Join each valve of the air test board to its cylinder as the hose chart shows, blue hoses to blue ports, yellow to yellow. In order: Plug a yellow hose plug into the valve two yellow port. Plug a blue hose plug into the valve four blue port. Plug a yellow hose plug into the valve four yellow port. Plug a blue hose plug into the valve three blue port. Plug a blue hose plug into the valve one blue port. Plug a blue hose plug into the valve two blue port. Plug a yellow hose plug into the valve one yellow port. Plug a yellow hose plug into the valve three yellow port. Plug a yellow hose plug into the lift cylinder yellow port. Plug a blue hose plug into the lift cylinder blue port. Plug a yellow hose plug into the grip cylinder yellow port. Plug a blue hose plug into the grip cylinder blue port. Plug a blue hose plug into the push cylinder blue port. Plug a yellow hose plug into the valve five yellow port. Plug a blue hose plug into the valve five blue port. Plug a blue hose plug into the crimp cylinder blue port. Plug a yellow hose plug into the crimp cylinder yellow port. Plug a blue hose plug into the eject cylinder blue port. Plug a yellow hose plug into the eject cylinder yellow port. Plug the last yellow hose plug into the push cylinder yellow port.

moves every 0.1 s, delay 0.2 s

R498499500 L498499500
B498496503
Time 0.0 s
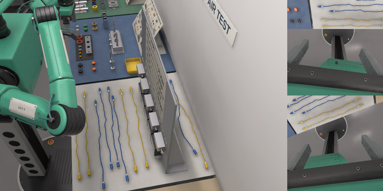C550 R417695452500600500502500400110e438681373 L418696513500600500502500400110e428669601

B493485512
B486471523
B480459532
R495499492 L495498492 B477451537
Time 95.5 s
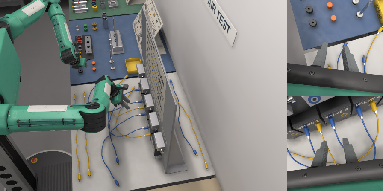C550 R478802482553585503497505400032e452714396 L407796558513582555597500477032e363715605

R485480453502515505504
R486480452502516505500
R485481451502516506500
R484481453503516506500
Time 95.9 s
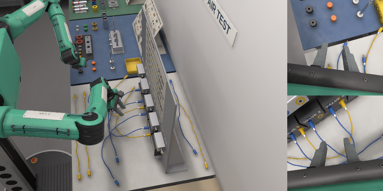C550 R472793463546589495476507403036e452709379 L407796558514582555597500477032e363715605

R483481453503517506500
R483481453502517506500
R484482454502517506500 L499500498
R485482454502517505500 L498504494500498500500
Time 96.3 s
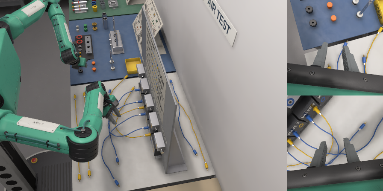C550 R466785444537592489454508412036e448705361 L407796558514582555597500477032e363714605

R485482453502517505500 L498508489500496500500
R484483453502516506500 L497514482500493500500
R483483454503515506504e476491459 L497519477500490500500
R482484456503515505500 L497525475500487500500
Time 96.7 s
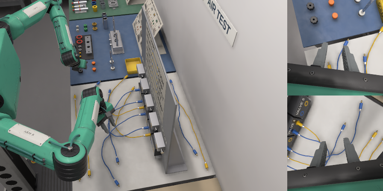C550 R460778425527595485434507425036e440703343 L406799554510582556598500482032e369718602

R480485456502514505500 L496529476500485500500
R482485457501513505500 L496531479500484500500e524528479
R484483457501512504500 L497531482500484500500
R485482459502511504500 L499531484500485500500e505539484
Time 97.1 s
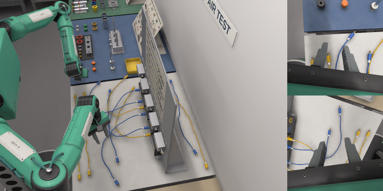C550 R454772406517597484420504440040e429700325 L405811544498582557600500503032e380729594

R485482461502509503500e465495469 L499530485500487500500e489551487
R487486467501507502500 L497528489500491500500e485546489
R489489473500506502500 L497525493500495499500e489532490
R492493480500504502500 L498519496500498499500
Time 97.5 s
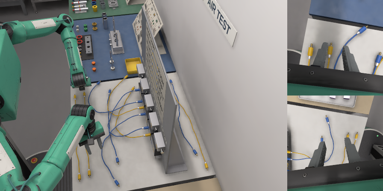C550 R448765390511598485413502452040e413699311 L405824538487582556598501522032e379747588

R495496486500502501500 L499514498
R497498493 L499508499
L499502500
hold
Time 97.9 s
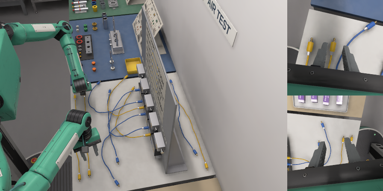C550 R446763384508599485411501455040e407700306 L405830537486582556597500523032e377752585

hold
R498499500
hold
R499499500500501500500 L499503501500502500500
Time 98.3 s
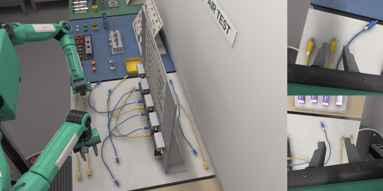C550 R446763384508599485411501455040e407700306 L405830537486582556597500523032e377752585

L497509503500505500500
L496515504500507500503
L497518504499507499500
L498518502499505499494
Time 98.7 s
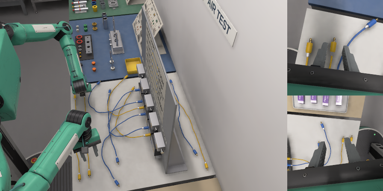C550 R446763383508599485410501456040e407700306 L404834538490582557598500518034e377753585

L498516501
L499512500500501500500
L499509500
L498506500
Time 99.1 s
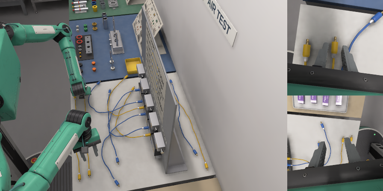C550 R446763383508599485410501456040e407700306 L404841538493582557599500513028e376755584

L498502500
hold
L499500501500500500472
hold
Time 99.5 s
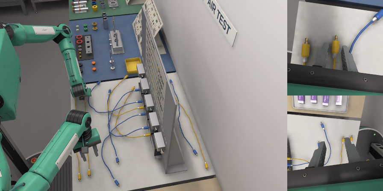C550 R446763383508599485410501456040e407700306 L404842538493582557599500513028e376756584

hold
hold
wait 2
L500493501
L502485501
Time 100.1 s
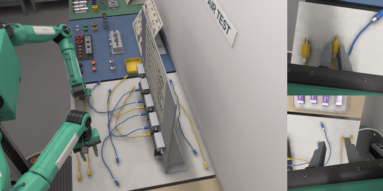C550 R446763383508599485410501456040e407700306 L404842538493582557599500513014e376756584

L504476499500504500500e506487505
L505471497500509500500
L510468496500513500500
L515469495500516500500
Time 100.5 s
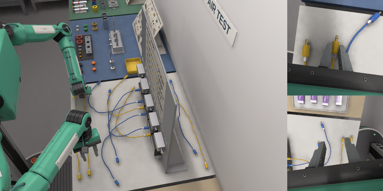C550 R446763384508599485410501456040e407700306 L405835538495582557600500509015e377752586

L519474495501518500500e512482501
L520478495501518500500
L520483494500518500500
L521485493500518500500
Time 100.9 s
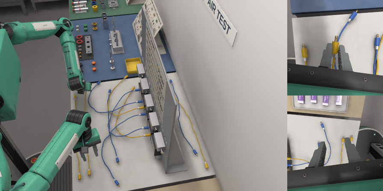C550 R446763383508599485410501456040e407700306 L412823536509582557599500485014e381744587

L522487493500518499500e511485500
L523489493500518500500
L524491493499518500500
L524493492499518500500
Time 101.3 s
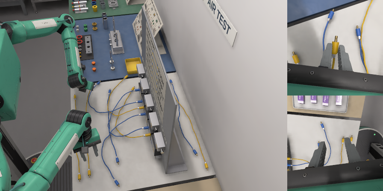C550 R446763384508599485410501456040e407700306 L421818533523582553592500460014e385739587

L522495493500518499500
L521496493500518500500e506487499
L522497493500518500500
L523499492499518500500
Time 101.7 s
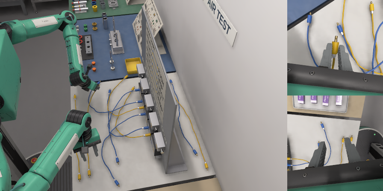C550 R446763383508599485410501456040e407700306 L432815530536582545578500438014e387734588

L524500492499518499500
L524500493500518500500e504490500
L524501492500518500500
L526503491500518500500
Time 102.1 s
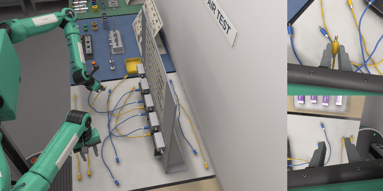C550 R446763383508599485410501456040e407700306 L442815527546582534559500420014e388730588

L527505491499518500500e507492497
L529506492499518499500
L532508493500518499500
L534510495500516500500e511497490
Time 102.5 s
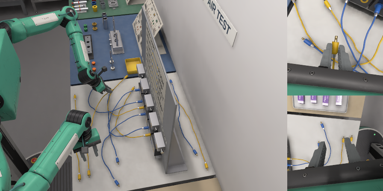C550 R446763383508599485410501456040e407700306 L454817524553582521537500407014e391727586

L535513499500509500500
L536515502
L534516503e515507482
L533513503
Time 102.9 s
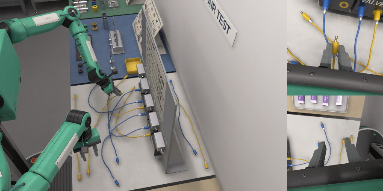C550 R446763383508599485410501456040e407700306 L468822522556582511520500402014e396728582

L527510502
L521507502
L515504503
L511502503e506500492
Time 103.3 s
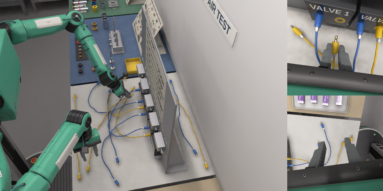C550 R446763383508599485410501456040e407700306 L482828523556582511520500402014e401730575

L506500503
hold
hold
hold
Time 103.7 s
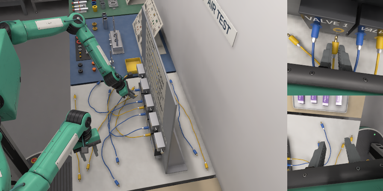C550 R446763383508599485410501456040e407700306 L486829524556582511520500402014e402730573

hold
L499500500
hold
L498500501
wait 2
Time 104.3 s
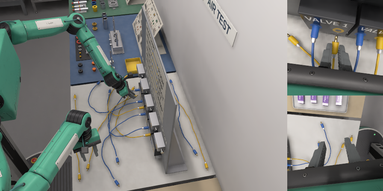C550 R446763383508599485410501456040e407700306 L486829524556582511520500402014e402730573

L499499500
L499499500500501500500
L501499500499502503500
L503499500499502506500
L504498500499503508500
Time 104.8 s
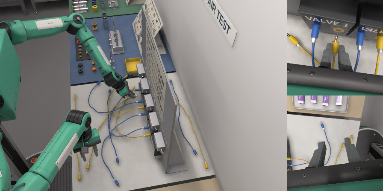C550 R446763383508599485410501456040e407700306 L486829524556582511519500402014e403730573

L504498499499504509500
L503498501499504509500
L502499500499503507500e508492491
L501498501499502504500
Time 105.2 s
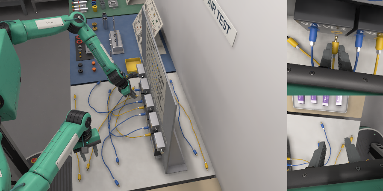C550 R446763383508599485410501456040e407700306 L488829524546589507514500401014e406726571

hold
R498499501
hold
hold
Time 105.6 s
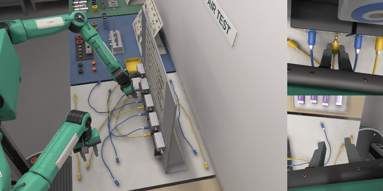C550 R446763383508599485410501456040e407700306 L489829524541591505512500401014e407724570

L499500501
L500500502500499500500
L501499502
L501499501
L502499501
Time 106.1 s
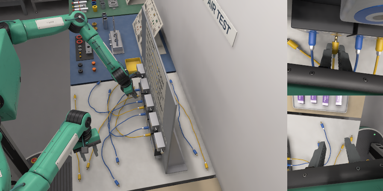C550 R446763383508599485410501456040e407700306 L489829525541591505513500401014e407724569

L502499502
L503499503
L505499502
hold
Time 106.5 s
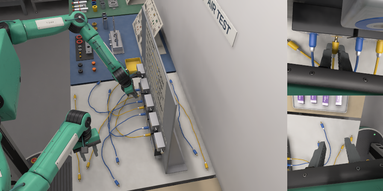C550 R446763383508599485410501456040e407700306 L490829525541591505513500401014e407725569

hold
hold
L503498502
L504497502
L505497502
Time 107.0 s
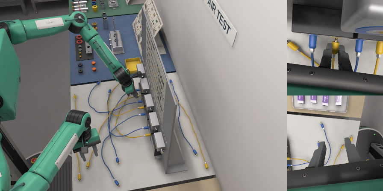C550 R446763383508599485410501456040e407700306 L490829525540591505513500401014e407725569

L505497502
L506497502
L508497503
L510497503
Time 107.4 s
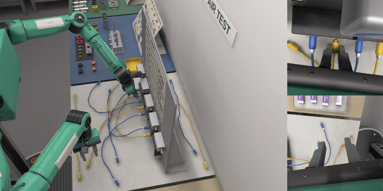C550 R446763383508599485410501456040e407700306 L491829525540592505513500401014e408725568

L511497503
L512498503
L512498504
hold
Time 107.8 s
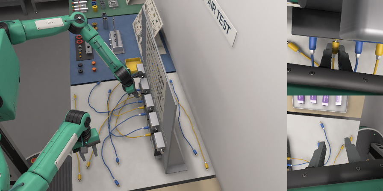C550 R446763383508599485410501456040e407700306 L491829525539592505513500401014e408725567

hold
L509498503
L507497503
L505497502
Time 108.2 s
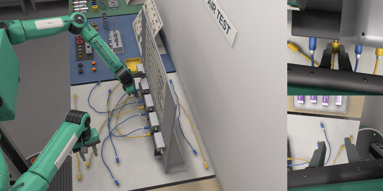C550 R446763383508599485410501456040e407700306 L491829525538592505513500401014e408725567

L504495502
hold
L504494502
hold
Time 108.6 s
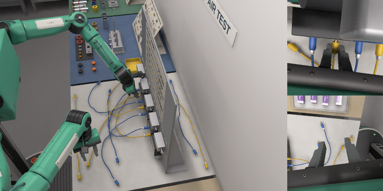C550 R446763383508599485410501456040e407700306 L491829525539592505513500401014e408725568

hold
hold
L505497502
L506497502
L508497503
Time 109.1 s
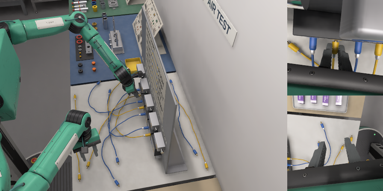C550 R446763383508599485410501456040e407700306 L491828525540592505513500401014e408724568

L509497503
L509497503
L508497503e504498495
hold
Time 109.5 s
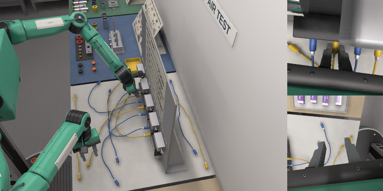C550 R446763383508599485410501456040e407700306 L492828525540592505513500401014e408725568

L508497503
hold
hold
L506497503
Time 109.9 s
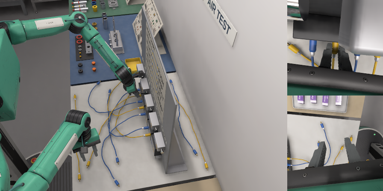C550 R446763383508599485410501456040e407700306 L492828525539592505513500401014e409724567

L504497502
L503498502
L501498501
L500498500
L498498500
